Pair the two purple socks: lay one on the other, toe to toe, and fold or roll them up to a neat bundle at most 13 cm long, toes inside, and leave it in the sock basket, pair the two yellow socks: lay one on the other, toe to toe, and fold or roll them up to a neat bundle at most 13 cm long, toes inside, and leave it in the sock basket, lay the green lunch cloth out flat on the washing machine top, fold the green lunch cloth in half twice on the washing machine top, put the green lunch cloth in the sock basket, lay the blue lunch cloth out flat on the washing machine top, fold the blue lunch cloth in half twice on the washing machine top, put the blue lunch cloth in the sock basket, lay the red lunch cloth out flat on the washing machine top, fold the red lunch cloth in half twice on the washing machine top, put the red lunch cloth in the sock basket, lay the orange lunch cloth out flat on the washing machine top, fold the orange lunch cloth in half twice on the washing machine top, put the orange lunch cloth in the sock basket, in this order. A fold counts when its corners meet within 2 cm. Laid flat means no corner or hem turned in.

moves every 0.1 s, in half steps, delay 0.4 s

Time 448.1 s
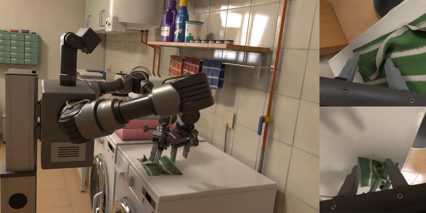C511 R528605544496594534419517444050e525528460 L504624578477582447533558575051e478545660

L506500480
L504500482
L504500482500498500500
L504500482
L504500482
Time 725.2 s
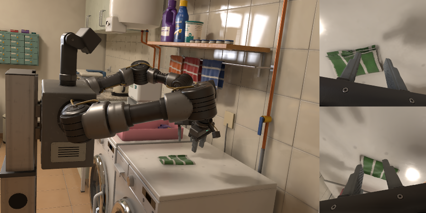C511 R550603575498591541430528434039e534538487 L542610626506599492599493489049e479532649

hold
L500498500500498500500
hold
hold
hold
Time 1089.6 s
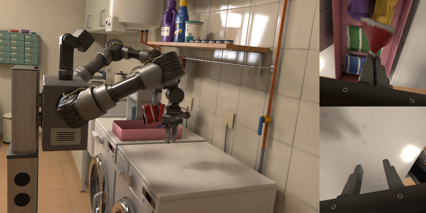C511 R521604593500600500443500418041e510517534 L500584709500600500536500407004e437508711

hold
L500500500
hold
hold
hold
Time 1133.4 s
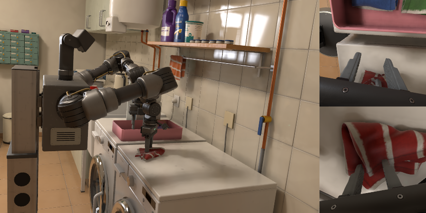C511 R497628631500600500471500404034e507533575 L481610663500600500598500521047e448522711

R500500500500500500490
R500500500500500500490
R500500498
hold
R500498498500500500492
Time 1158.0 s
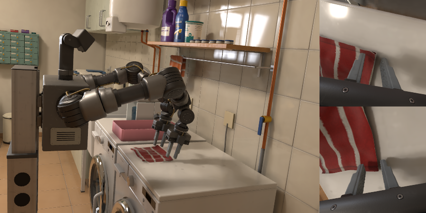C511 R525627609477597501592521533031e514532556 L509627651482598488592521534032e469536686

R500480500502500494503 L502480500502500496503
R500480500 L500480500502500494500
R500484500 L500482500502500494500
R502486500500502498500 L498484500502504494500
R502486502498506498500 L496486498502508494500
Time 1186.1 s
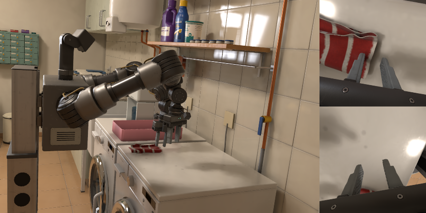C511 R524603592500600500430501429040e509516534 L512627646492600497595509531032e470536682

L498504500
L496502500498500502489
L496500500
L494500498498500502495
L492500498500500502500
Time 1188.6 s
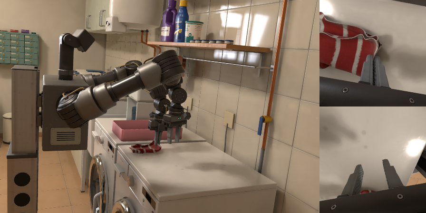C511 R524603592500600500430500429040e509516534 L507623644497600499595503531003e468533686

L498492500500500498500
hold
hold
hold
L496492498
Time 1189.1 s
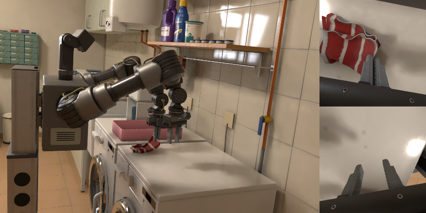C511 R524603592500600500430501429040e509516534 L506618644500600500595500531003e466528687

L490484498
L484472498
L478464496500498500500
L472456496
L468454494
L470454494e474454500
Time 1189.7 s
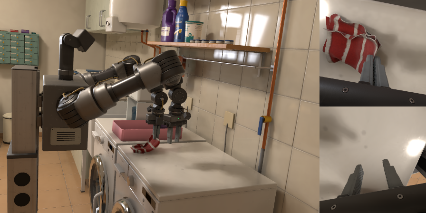C511 R524603592500600500430500429040e509516534 L504615644500600500595500531003e465526687

L472456496500498502500e472448496
L472458496e472454498
L472460496500498500500
L472460496
L472458496500498500500
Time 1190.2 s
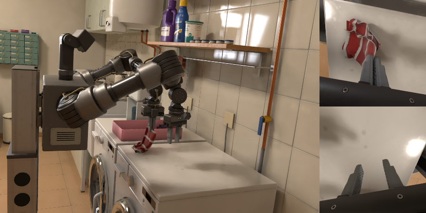C511 R524603592500600500430500429040e509516534 L497604642500600500595500532003e459516688

L472460496
L472462496
L474464496
L478470496
L484478498500498502500
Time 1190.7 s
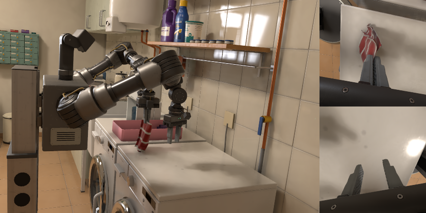C511 R524603592500600500430500429040e509516534 L490593641500600500594500534003e453509690

L490486498
L496492500
hold
hold
hold
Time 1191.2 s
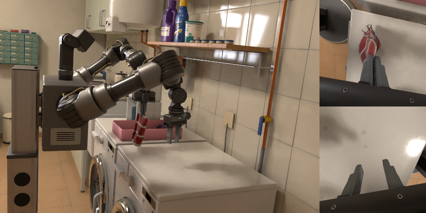C511 R524603592500600500430501429040e509516534 L485587641500600500594500535003e449505690

hold
hold
hold
hold
hold
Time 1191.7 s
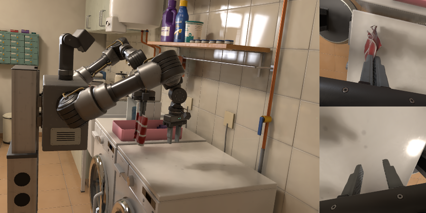C511 R524603592500600500430501429040e509516534 L485586641500600500594500535003e449504690

hold
hold
hold
hold
hold
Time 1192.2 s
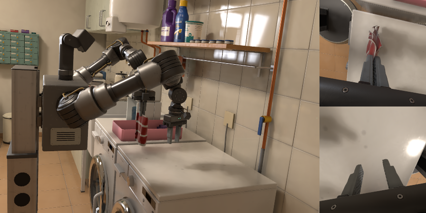C511 R524603592500600500430501429040e509516534 L485586641500600500594500535003e449504690

hold
hold
hold
hold
hold
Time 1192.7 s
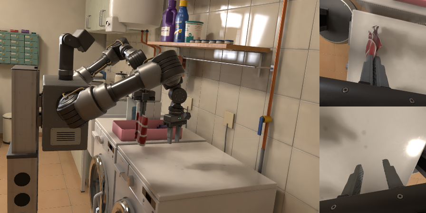C511 R524603592500600500430501429040e509516534 L485586641500600500594500535003e449504690

hold
hold
hold
hold
hold
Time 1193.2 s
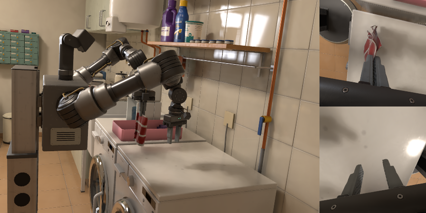C511 R524603592500600500430501429040e509516534 L485586641500600500594500535003e449504690

hold
L492500496
L486500490
L474502484498500502500
L466502478
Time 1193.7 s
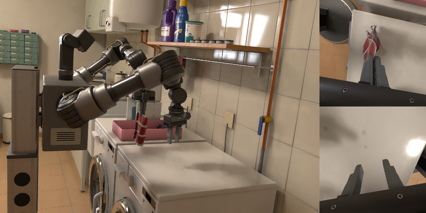C511 R524603592500600500430501429040e509516534 L485586641500600500594500535003e449504690

L458502474498500504500
L456502472498500506500e498494492
L458504472498500506500
L460506472498500506500
L464510474
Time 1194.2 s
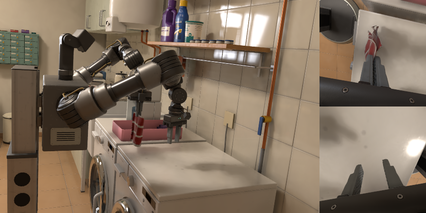C511 R524603592500600500430500429040e509516534 L478587636498600499594502535003e449504691

L466514476498500506500
L468520478498500506500
L470526478498500506500
L476528482498500504500
L482528488498500504500
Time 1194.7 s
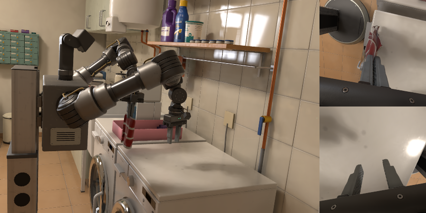C511 R524603592500600500430500429040e509516534 L469589630494600498594506535003e450505689

L490528494498500504500
L496528498498500504500
L500526500498500504500
L500526500498500504500
L500522500
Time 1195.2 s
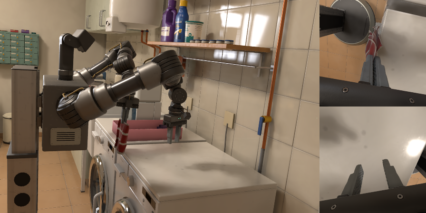C511 R524603592500600500430501429040e509516534 L463596626490599497593511535003e454510687

L500520500498500502500
L506516502
L512514506500500502500
L520512508
L528510510e502504500
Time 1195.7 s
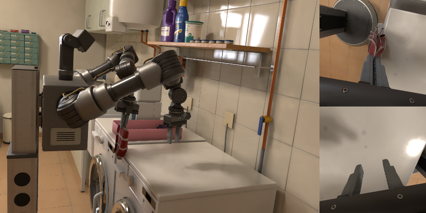C511 R524603592500600500430501429040e509516534 L463601626487599495593513534003e457514688

L534510512e502504502
L536508514500500500500e504506502
L536510514e506508502
L534508514498500502500e504508500
L522506510
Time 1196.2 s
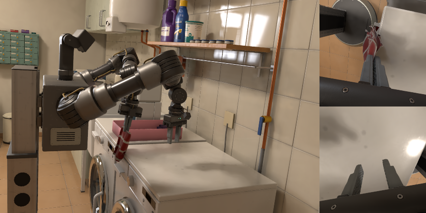C511 R524603592500600500430501429040e509516534 L469605628486599495593515534003e459517688

L510502504500500500500
hold
hold
hold
L512504504
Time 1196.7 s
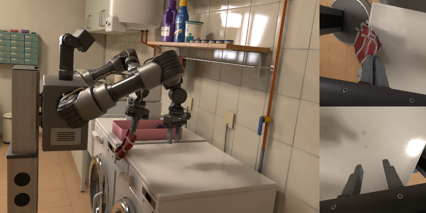C511 R524603592500600500430500429040e509516534 L475607631485599494593516534003e460519689

L524510510
L530514512498500502500
L532514512
L532514512500500502500
L532514512
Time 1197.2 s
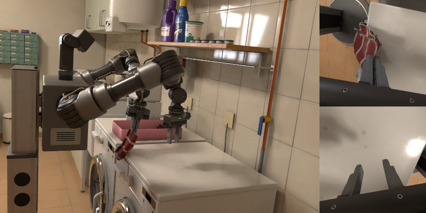C511 R524603592500600500430501429040e509516534 L478608631485599495593516534003e460519688

L532514512500500502500
L532516512
L532516512498500502500
L532516512
L532516512500500502500
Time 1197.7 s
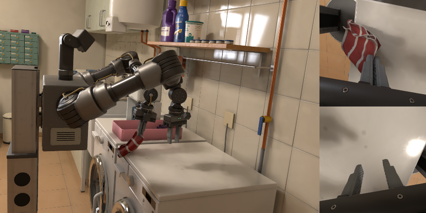C511 R524603592500600500430501429040e509516534 L485611634483598494592518534003e462522688

L532518512500500502500
L534518512
L534518512500500502500
L534518512
L532518512498500502500
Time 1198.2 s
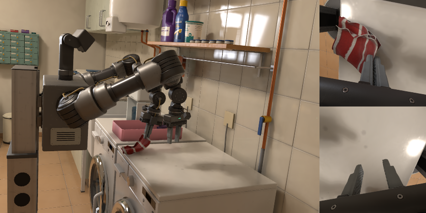C511 R524603592500600500430501429040e509516534 L494616637481598493592520534003e465526685

L530518512
L528518512500500502500
L526518510
L524520508
L524520508500500500500
